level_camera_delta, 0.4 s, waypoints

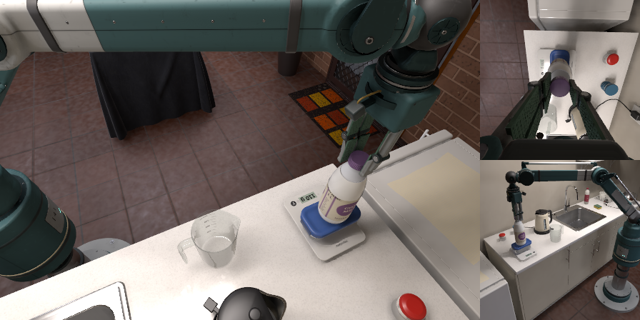R 264 476 395, 0 100 0, 42 0 -91, 42. Camera 808, 0 77 64, 100 0 0

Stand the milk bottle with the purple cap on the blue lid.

R500500500500500501491
